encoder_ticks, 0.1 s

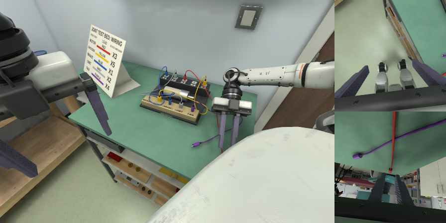R joints 28 90 -54 92 -48 100 -131, 211 -392 56, -49 66 -57, -80 -60 0, 28. L joints 112 12 -85 96 -68 97 -94, 373 -10 244, 0 0 -100, 0 -100 0, 128. Torso joints 357. Base. Head -40 44. Camera 133 -53 490, 55 -47 -69, -65 -76 0
2370,3077,1433,3099,1507,3183,556,28,3321,2182,1084,3135,1280,3154,981,128,357,0,0,2048,1590,2547

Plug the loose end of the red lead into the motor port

2350,3105,1414,3172,1519,3122,564,28,3321,2182,1084,3134,1280,3154,981,128,357,0,0,2048,1591,2547
